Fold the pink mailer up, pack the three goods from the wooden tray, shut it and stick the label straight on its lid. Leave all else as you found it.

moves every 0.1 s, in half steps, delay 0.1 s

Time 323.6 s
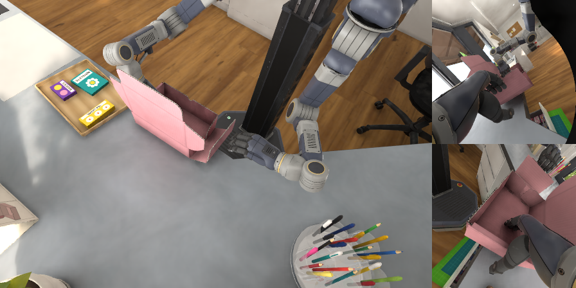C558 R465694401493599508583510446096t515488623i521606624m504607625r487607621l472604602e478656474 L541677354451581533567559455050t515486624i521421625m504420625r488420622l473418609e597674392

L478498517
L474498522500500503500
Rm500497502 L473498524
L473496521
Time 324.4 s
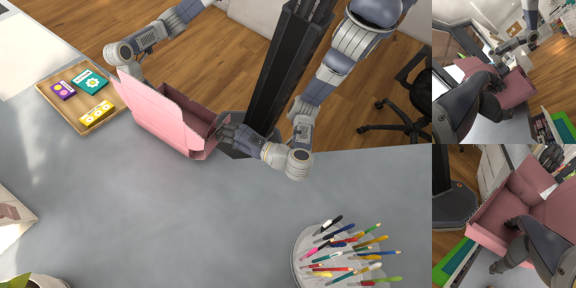C558 R465694401493599508583510446096t515488623i521606624m504607625r487607621l472604602e478656474 L529674362452582532567558454050t515486624i521421625m504420625r488420622l473418609e598675395

Rm499496502 L479492516498500494500
L478494517496500493500
L473492521493498492500
L472494522493498492500
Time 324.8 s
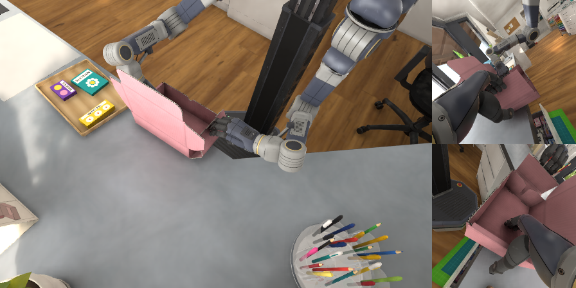C558 R465694401493599508583510446096t515488623i521606624m504606625r487607621l472604602e478656474 L525673366456585529570553453050t515486624i521421625m504420625r488420622l473418609e598674395

L469494522495500491500
L469496522494500490500
L470500521492500488500
L473500518494500490500
